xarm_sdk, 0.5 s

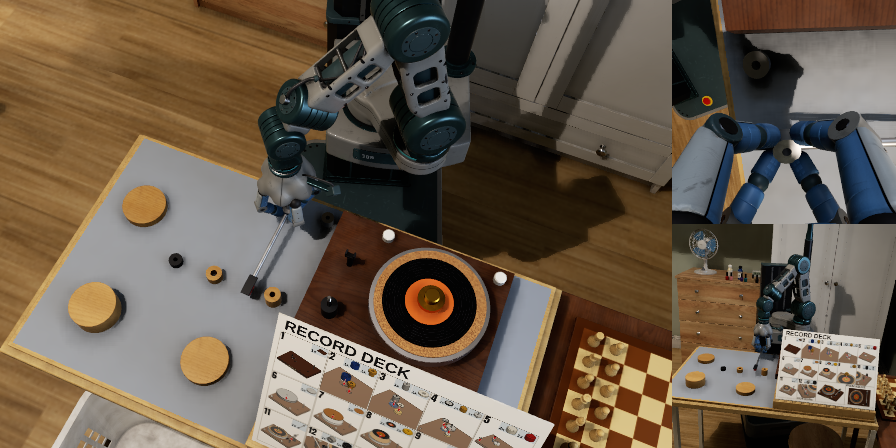R 301 -168 830, 0 0 -100, 42 -91 0, 20, tips 0 -18 156, 21 0 157, 0 21 157, -18 0 156. Base. Camera 950 -46 2053, -45 -2 -89, -7 100 1
arm.set_servo_cartesian([301.0, -167.9, 830.0, 179.9, 0.1, 24.7])
arm.set_gripper_position(106)
arm.move_thumb(0.0, -17.8, 156.0)
arm.move_index(21.1, 0.0, 156.9)
arm.move_middle(0.0, 21.2, 157.2)
arm.move_ring(-17.8, 0.0, 156.0)
base.move(0.0, 0.0, 0.0)

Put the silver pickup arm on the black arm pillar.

arm.set_servo_cartesian([310.0, -165.7, 912.5, 179.8, 0.2, 25.3])
arm.set_gripper_position(27)
arm.move_thumb(0.0, -5.8, 150.0)
arm.move_index(-1.9, 0.0, 144.9)
arm.move_middle(0.0, -1.8, 145.2)
arm.move_ring(0.2, 0.0, 146.0)
base.move(0.1, 0.0, 0.0)
